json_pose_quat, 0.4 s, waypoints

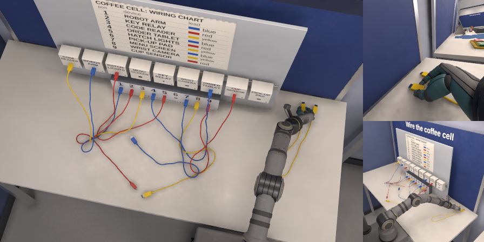R 743 -156 11, 76 9 -64, 11 -99 0, 6, tips 13 25 105, 13 51 105, 5 37 62. Base. Camera -86 193 1755, 36 7 -93, 20 -98 0
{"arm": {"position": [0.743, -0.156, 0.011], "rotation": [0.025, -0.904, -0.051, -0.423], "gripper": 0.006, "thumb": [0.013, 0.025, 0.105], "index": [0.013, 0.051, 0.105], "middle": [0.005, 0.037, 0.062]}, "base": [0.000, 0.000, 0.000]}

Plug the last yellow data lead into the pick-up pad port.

{"arm": {"position": [0.743, -0.156, 0.010], "gripper": 0.000, "thumb": [0.014, 0.033, 0.102], "index": [0.014, 0.044, 0.103], "middle": [0.005, 0.037, 0.058]}}
